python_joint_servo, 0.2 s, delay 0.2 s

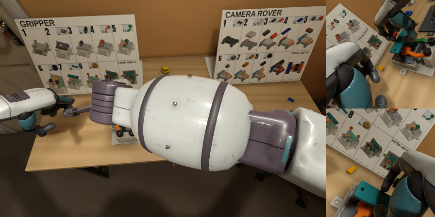R joints -27 138 63 118 66 -61 79, 740 -87 95, 0 2 -100, 100 9 0, 16, tips 24 32 134, 26 81 136, 9 55 79. L joints 143 54 -97 126 76 -63 47, 655 91 150, 1 0 -100, -85 52 -1, 16, tips 24 -32 133, 26 -84 135, 9 -54 93. Torso joints 287. Base. Camera 456 -234 601, 49 1 -87, 3 -100 0
right.servo_j([-0.478, 2.408, 1.102, 2.053, 1.160, -1.062, 1.377])
right.gripper.move(0.016)
right.move_thumb(0.024, 0.032, 0.134)
right.move_index(0.026, 0.081, 0.136)
right.move_middle(0.009, 0.055, 0.079)
left.servo_j([2.503, 0.944, -1.687, 2.207, 1.332, -1.093, 0.814])
left.gripper.move(0.016)
left.move_thumb(0.024, -0.032, 0.133)
left.move_index(0.026, -0.084, 0.135)
left.move_middle(0.009, -0.054, 0.093)
torso.move(0.287)
base.move(0.000, 0.000, 0.000)

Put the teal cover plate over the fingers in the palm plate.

right.servo_j([-0.488, 2.411, 1.094, 2.051, 1.147, -1.056, 1.388])
right.gripper.move(0.001)
right.move_thumb(0.024, 0.039, 0.131)
right.move_index(0.028, 0.072, 0.132)
left.move_index(0.026, -0.083, 0.135)
